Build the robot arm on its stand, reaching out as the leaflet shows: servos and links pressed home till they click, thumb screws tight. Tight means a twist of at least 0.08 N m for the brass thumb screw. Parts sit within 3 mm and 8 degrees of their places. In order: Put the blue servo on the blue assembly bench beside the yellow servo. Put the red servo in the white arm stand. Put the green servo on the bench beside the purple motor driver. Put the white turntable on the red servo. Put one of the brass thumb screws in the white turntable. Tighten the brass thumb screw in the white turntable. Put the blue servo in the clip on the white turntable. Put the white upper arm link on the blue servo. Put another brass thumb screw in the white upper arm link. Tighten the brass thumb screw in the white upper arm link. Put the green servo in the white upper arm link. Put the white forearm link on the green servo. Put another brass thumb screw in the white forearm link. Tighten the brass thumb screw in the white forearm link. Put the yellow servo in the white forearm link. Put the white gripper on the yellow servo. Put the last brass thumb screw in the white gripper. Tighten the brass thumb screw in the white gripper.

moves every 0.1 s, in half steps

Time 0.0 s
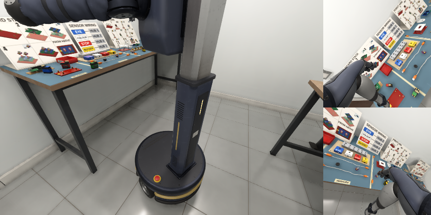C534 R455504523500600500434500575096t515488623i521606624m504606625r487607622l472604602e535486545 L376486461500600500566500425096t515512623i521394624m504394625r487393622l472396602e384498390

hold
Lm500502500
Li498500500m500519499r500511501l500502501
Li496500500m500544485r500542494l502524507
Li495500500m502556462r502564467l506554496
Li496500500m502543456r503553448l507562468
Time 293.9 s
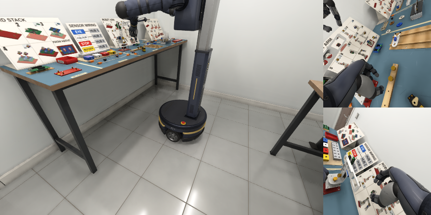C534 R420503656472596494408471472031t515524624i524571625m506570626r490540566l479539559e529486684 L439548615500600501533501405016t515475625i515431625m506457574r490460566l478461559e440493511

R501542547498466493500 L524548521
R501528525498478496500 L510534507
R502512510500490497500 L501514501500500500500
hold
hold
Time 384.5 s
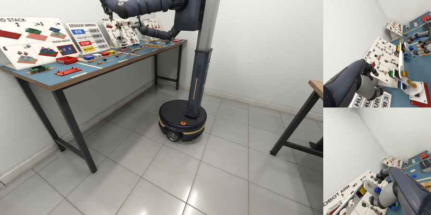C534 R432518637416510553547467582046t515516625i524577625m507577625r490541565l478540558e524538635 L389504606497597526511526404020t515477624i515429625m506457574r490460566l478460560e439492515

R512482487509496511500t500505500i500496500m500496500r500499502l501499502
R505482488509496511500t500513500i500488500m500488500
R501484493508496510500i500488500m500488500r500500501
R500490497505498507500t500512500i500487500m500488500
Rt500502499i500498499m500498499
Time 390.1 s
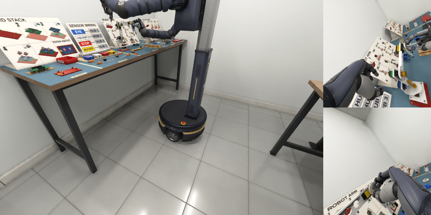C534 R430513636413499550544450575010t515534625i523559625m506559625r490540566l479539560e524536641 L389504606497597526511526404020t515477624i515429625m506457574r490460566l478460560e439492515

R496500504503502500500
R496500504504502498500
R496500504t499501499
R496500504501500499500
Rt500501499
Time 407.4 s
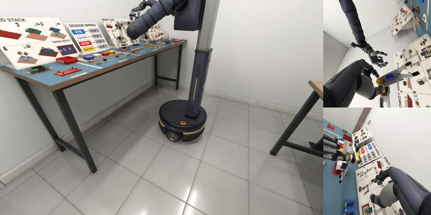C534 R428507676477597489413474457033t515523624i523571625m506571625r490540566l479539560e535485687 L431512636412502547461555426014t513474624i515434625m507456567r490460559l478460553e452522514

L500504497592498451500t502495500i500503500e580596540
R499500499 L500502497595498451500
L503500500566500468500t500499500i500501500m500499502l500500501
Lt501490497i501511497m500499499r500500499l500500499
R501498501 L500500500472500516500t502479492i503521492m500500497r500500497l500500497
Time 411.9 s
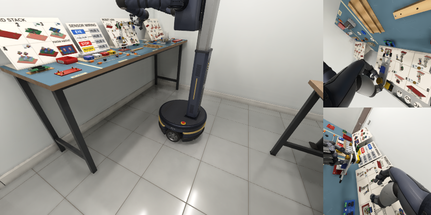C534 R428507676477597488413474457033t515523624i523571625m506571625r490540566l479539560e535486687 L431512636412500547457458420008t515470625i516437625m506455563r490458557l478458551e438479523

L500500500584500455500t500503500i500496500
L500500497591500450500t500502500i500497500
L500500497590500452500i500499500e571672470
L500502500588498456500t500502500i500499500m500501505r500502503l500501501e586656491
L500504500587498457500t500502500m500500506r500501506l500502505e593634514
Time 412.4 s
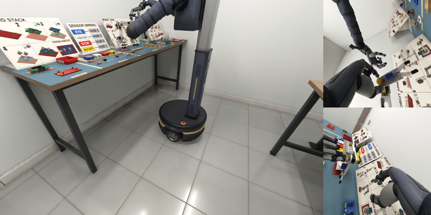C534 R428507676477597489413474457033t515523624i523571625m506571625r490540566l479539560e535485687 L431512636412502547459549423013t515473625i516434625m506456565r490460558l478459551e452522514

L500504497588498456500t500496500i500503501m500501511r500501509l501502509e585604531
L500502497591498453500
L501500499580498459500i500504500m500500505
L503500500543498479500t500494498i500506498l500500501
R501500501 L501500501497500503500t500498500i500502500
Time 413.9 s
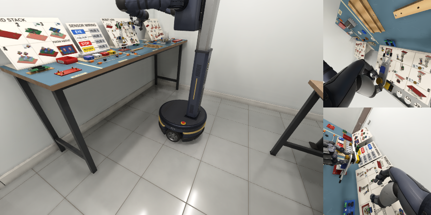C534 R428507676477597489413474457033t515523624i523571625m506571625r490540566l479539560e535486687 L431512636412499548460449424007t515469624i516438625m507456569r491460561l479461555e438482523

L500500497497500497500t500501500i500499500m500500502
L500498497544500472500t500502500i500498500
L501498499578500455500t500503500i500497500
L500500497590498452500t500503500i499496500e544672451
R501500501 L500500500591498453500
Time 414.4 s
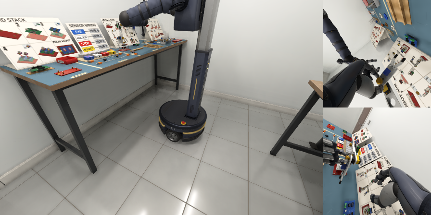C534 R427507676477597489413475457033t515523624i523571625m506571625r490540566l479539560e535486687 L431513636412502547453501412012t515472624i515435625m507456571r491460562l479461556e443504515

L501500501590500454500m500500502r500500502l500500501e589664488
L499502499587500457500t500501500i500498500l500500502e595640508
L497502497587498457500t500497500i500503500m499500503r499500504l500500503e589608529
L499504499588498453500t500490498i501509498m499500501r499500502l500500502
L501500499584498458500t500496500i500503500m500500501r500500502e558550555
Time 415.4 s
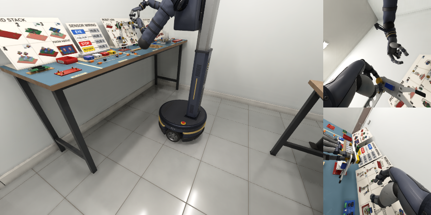C534 R428507676477597489413475457033t515523624i523571625m506571625r490540566l479539560e535486687 L431513636412501547484593468005t515467623i515439624m506456571r490460563l479460557e469540524

Lt503476491i504523491m500500497r500500497l500500498
Lt503478492i504520492m500500497l500500498
L501500499494500503500t503481493i503516494m500500497r500500497l501499498
L500500500461500522500t503484495i503514495m500500497l500499498
R500500500 L499500501427500539500t502486496i501512496m500500497r500499497l500499498e454462453
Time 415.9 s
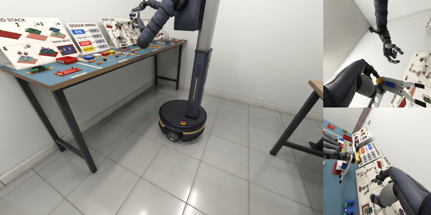C534 R428507676477597489413474457033t515523624i523571625m506571625r490540566l479539560e535486687 L431513636412500547477587456005t515468624i516439625m507456566r490460559l479460554e467539521

L500500500416500545500t501487496m500500497l500500498e435438452
L500500500416502545500i501511496r500499498l500499498e423414463
L501500501417502544500t501488496m500499498e415386480
L501500501417502544500r499499499l500499499
L501500501414500544500t501486496i502512496r499499499
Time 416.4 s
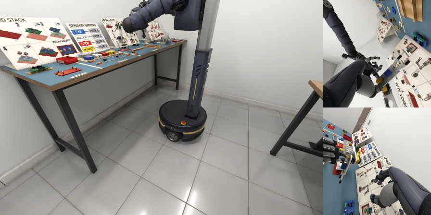C534 R427507676477597489413475457033t515523624i523571625m506571625r490540566l479539560e535485687 L431512636412500547453506412006t516468624i516439624m507455563r490459557l478458551e446512514

L501500501410500546500t500484495i502514496e441326541
L500500500409500547500i502514495r500499499
R500500500 L497500497435500533500t500493498i501506498
Lt500501500i500500499r500500501
L501498499522500485500t500502500i500498500r500501501
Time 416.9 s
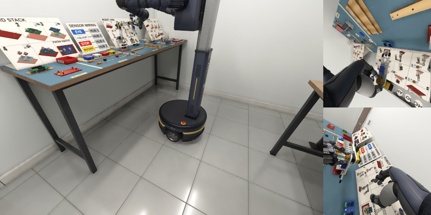C534 R428507676477597488413474457033t515523624i523571625m506571625r490540566l479539560e535486687 L431512636412500547459450424008t516469624i515438624m507455563r490458556l478458551e438479524

L501498499565500461500t500503500i500497500e513614455
L500498500585500453500t500502500
L500500500588500453500e555668460
R503498503 L500500500587500455500t500502500m500501502r500500501l500501501
L501500501584498458500i500499500m500501506r500500503e593654498
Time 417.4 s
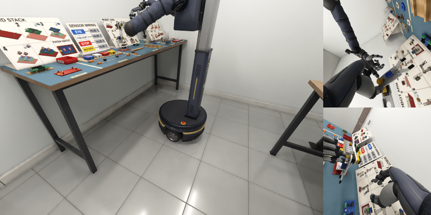C534 R428507676477597489413475457033t515523624i523571625m506571625r490540566l479539560e534486687 L431512636412502548455528415012t516472624i515435625m507455563r490459557l478458551e449517514

L500504497584498458500t499500501i500498501m500501510r500502505l500502505e597626518
L500504497586498456500t499501501i500502501m500501510r500501508l501502508e588596534
L499502499588498456500
L500500500576498464500i500505500e551540551
L503500500542500481500t500490498i500506498m500499500l500500501
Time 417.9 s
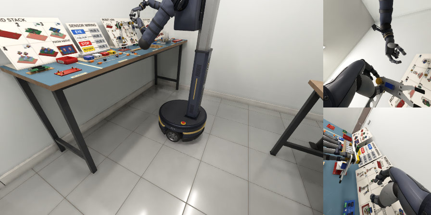C534 R428507676477597489413474457033t515523624i523571625m506571625r490540566l479539560e535486687 L431513636412501548483593466011t515473625i515437626m507457574r490460566l479461560e469540523

L501500499497500503500t501482496i502513496m500500497r500500498l500500498
L497500497449498527500t502477493i503517493r500500497l501500497
R500500497 L499498499419500545500t501484495i502514495m500500497e427436450
L499498499412502550500t501486496i502513496m500500497r500500497l501499497e403402453
L499498499415502547500t500487496i502512496m500500497r500500497e409388466
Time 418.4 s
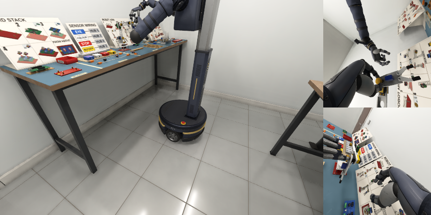C534 R428507676477597489413475457033t515523624i523571625m506571625r490540566l479539560e535486687 L431513636412500547459550423005t516468624i516439625m507456570r490460562l479461556e457529515

L503498500414502544500t500488496i502511496m500500497l500500498
L501498501414500544500t499489497i501510497m500500497r500500497l500500498e421348510
L501498501413500545500t499490497i501508498m500500497l500500498
L501498501409500547500i501509498m500500497r500499497l500499498
L501498499419502542500t500493498i501506498m500500499r500500499l500500499e480342558
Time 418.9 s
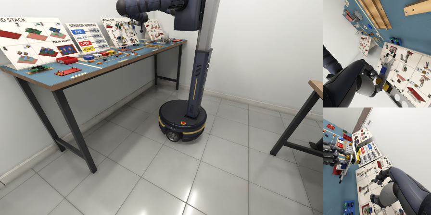C534 R428507676477597489413475457033t515523624i523571625m506571625r490540566l479539560e535486687 L431513636412499547457459419006t516468624i515439625m507456566r490460558l479460553e439488520

L501496499453500522500t500498499i500502499m500500501r500500501l500500501
L501496501499500499500t500501500i500499500m500500502
L501498501545500474500t499503500i500498500
L500500500578500455500t499503500i500496500
L501500499590500452500e543672450
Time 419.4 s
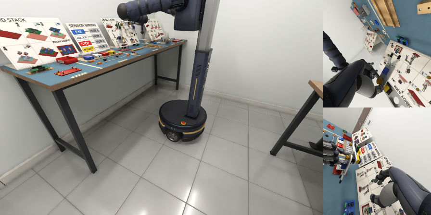C534 R428507676477597489413475457033t515523624i523571625m506571625r490540566l479539560e535486687 L431513636412502547453491412011t516472624i515436625m507456567r490460560l478460554e440494518

L500500497590498454500t500502500i500499500
L500500500588500456500t500502500i500499500m500500502r500500502l500500502e587664487
L500504500587500455500i500499500m499500505r500499503l501501503e594640509
L500504497587498455500t499495500i500503501m499500507r500500506l501501505e589610529
R499500499 L498502496591498453500e575578546
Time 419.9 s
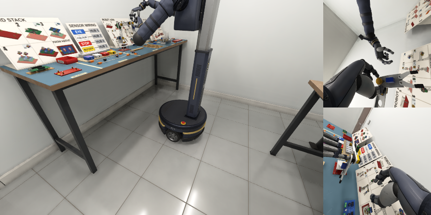C534 R428507676477597489413474457033t515523624i523571625m506571625r490540566l479539560e535486687 L431513636412502547470575441011t515472625i516435626m506457573r490460564l479461558e461533516

L501500499584498458500i500504500
L503500500551498476500t500495499i500505499m500499500
R501500501 L503500503t500499500i500502500m501500500
L501500501503500500500t501498500i500502500m501500500
L501500499m500501500
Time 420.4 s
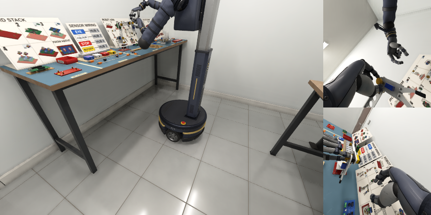C534 R428507676477597489413474457033t515523624i523571625m506571625r490540566l479539560e535486687 L431513636412501547484593468008t514470625i515437626m507456574r490460566l479461559e469540524

Li500502499m499500500
Lt502497499i500503499
L500500500490500505500
L500500500454500524500i500503499
L499500501421500542500t502497499e445452450
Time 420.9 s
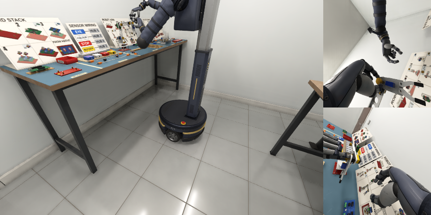C534 R428507676477597489413474457033t515523624i523571625m506571625r490540566l479539560e535486687 L431513636412501547473580447007t516469624i515438626m506456574r490460566l479461559e467538521

L500500500415502547500e427428453
L500498500417502544500t500496499i500503499e420408466
L501498501417502544500
L501498501416502545500e417354503
L503498500416500545500t498497499
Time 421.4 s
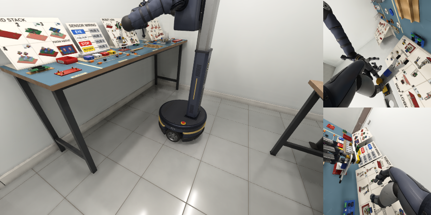C534 R428507676477597489413475457033t515523624i523571625m506571625r490540566l479539560e535486687 L431512636412499547453502412007t517469624i515438625m506456574r490460566l479461559e445510514

L501500499412500547500t499493498i501505498m500500498r500500499l500500499
L500500500410500546500t499493498i501506498r500500498l500500498e470326560
R501498499 L499498499442500528500t500497500i500502500m500500499r500500499l500500499
L500498497483500507500t500501500i500499500m500500501r500500501l500500501
L501498499532500480500t500503500i500498500
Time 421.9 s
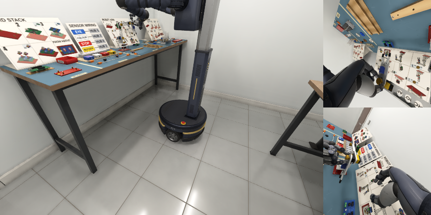C534 R428507676477597488413474457033t515523624i523571625m506571625r490540566l479539560e535486687 L431512636412499548459452423008t517470625i515438625m506456574r490460565l479461559e438479524

L500498500572498460500t500504500i500496500
L500500497587498452500t500504500i499495500
L500498497588500453500e557666460
R503500503 L500500500586500456500t499501500
L501502501584500458500e594648504
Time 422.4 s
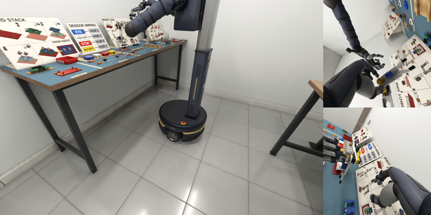C534 R428507676477597489413475457033t515523624i523571625m506571625r490540566l479539560e535486687 L431512636412502547457539419015t517474625i515433625m506456574r490460566l479461560e450519514

L499504499584498458500t498496500i500502500e595620521
R500500500 L499502499586498456500t498494500i500504500e583588537
L499502499588498456500
L500500500571500467500t500499500i500501500
L503498500533500484500t501492498i501507498m500500499r500500499l500500499
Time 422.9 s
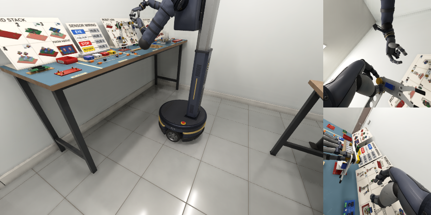C534 R428507676477597489413474457033t515523624i523571625m506571625r490540566l479539560e535486687 L431513636412501548483593467009t514470625i515436625m506456574r490460566l479461560e470540523

L501498501486498509500t502486495i502513496m500500497r500500497l500500497
L500500500441500533500t502481493i503517494l501500497e457468461
L500498500416500545500t502481493m500500497r500500497e415424448
L501498499412500547500t502481494i503517494m500500497r500500497l501499497e407400457
L501500501413502545500t502480493m500500497e414386473
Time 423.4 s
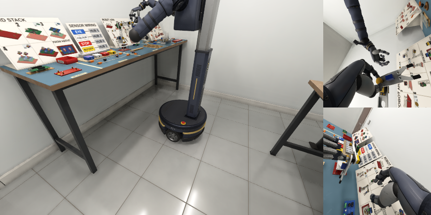C534 R428507676477597489413475457033t515523624i523571625m506571625r490540566l479539560e535486687 L431513636412500547459547422005t516468624i516439624m506456570r491460562l479461555e456527515

L503498503416502545500i502518493m500500497r500500497
L503498500416502545500t501481493i502516494m500500497r500500497l500500498e427348512
L503500500412500547500t501482494i503514495m500500497l500500498
L501500501409500547500t500483494i502513495m500500497r499499497l500500498
L500500500424500536500t500491498i501507498m500500499r500500499e484356556
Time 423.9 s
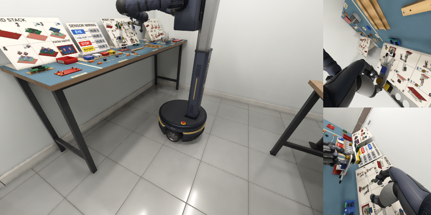C534 R428507676477597489413475457033t515523624i523571625m506571625r490540566l479539560e535486687 L431513636412499548457457420006t516468624i516439624m506456565r490460558l479460552e439486521

L501498499460500518500t500499500i500501500m500500502r500500501l500500501
R500500497 L500498497508498494500t500502500i500499500m500500502
L500498497555498469500t500502500i500498500
L500498500581500455500t500503500i500497500
L499500499587500455500e544666454
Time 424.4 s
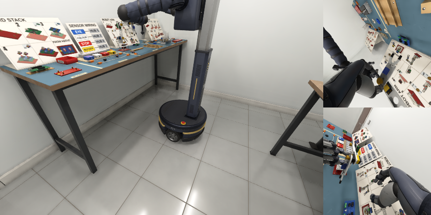C534 R427507676477597489413475457033t515523624i523571625m506571625r490540566l479539560e535485687 L431512636412501547453495412011t516472624i516436625m506456567r491460559l479460553e440496517

L499502499587500455500i500499500
L501502501586500456500t499502500i499499500m500500502r500500502l500500502e583656492
L499504499586498456500i499498500m500499503r500500504l500500503e591632512
L500502497588498456500t499495500i500502501m500501507r499500507l500501506e585604531
L501502499591498453500
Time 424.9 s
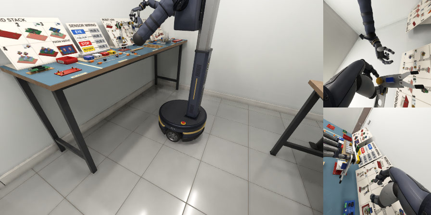C534 R428507676477597489413474457033t515523624i523571625m506571625r490540566l479539560e535486687 L431513636412502547471577443011t515471624i515435626m506456572r490460564l479461558e461533517

L503500500583498459500i500504500
L503500500547500478500t500495499i500505499
R501500501 L501500501t501490497i501510497m500500497r500500497l501499498
Lt502488496i502511496
Lt501490497i501509497m500500497l501500497
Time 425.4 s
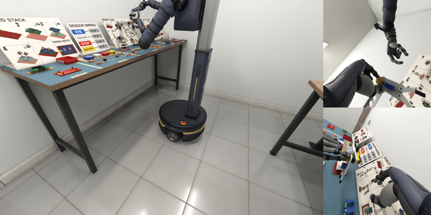C534 R428507676477597489413475457033t515523624i523571625m506571625r490540566l479539560e535486687 L431513636412501548483593468005t515468624i516438625m507457572r490460564l479460558e469540524

Lm500500497r500500497l501500497
Lt501488497i501511497m500500497
L500500500489500506500t502486496i502512496m500500497r500500497l500500498
R500498500 L500500500452500527500m500500497r500500497l500500498e467474468
L500498500420500544500t502488497i502510497m500500497l500500498e438446449
